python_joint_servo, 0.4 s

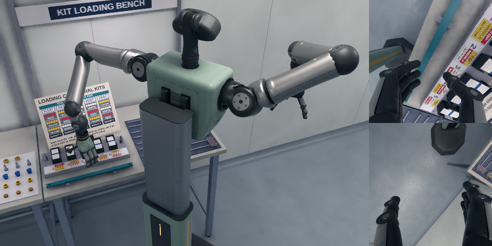R joints -28 129 32 129 -66 25 64, 411 -313 399, 0 0 -100, 0 100 0, 126, tips 0 -75 145, 23 74 147, 0 74 147, -23 74 147. L joints -13 91 -126 115 52 -15 -31, -146 476 101, 0 0 -100, 20 98 0, 46, tips 0 35 145, 23 -29 147, 0 -28 147, -23 -28 147. Torso joints 944. Base. Camera -956 -644 1312, 67 44 -60, 56 -83 1
right.servo_j([-0.481, 2.243, 0.561, 2.247, -1.160, 0.430, 1.112])
right.gripper.move(0.126)
right.move_thumb(0.000, -0.075, 0.145)
right.move_index(0.023, 0.074, 0.147)
right.move_middle(0.000, 0.074, 0.147)
right.move_ring(-0.023, 0.074, 0.147)
left.servo_j([-0.223, 1.587, -2.204, 2.014, 0.900, -0.268, -0.539])
left.gripper.move(0.046)
left.move_thumb(0.000, 0.035, 0.145)
left.move_index(0.023, -0.029, 0.147)
left.move_middle(0.000, -0.028, 0.147)
left.move_ring(-0.023, -0.028, 0.147)
torso.move(0.944)
base.move(0.000, 0.000, 0.000)

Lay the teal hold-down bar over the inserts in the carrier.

left.servo_j([-0.239, 1.543, -2.204, 1.979, 0.920, -0.283, -0.827])
left.gripper.move(0.042)
left.move_thumb(0.000, 0.033, 0.145)
left.move_index(0.023, -0.028, 0.147)
left.move_middle(0.000, -0.028, 0.146)
left.move_ring(-0.023, -0.027, 0.147)
